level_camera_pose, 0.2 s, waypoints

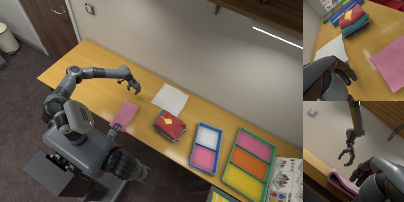R -128 1285 484, 36 61 70, 28 -79 55, 44, tips 17 16 124, 26 77 125, 6 77 124, -15 78 121. L -22 1206 786, -13 99 5, -92 -14 36, 43, tips 17 -17 123, 26 -77 125, 6 -77 124, -15 -77 121. Base. Camera 2115, 10 86 50, 99 -11 0
R468821371536561570528421555044t500500500i500500500m500500500r500500500 L494801446487599505408486536043t500500500i500500500m500500500r500500500 B500500500

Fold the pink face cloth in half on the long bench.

R469821373536562570528421555045i500501500m500501500 L495801446487599505408486536044
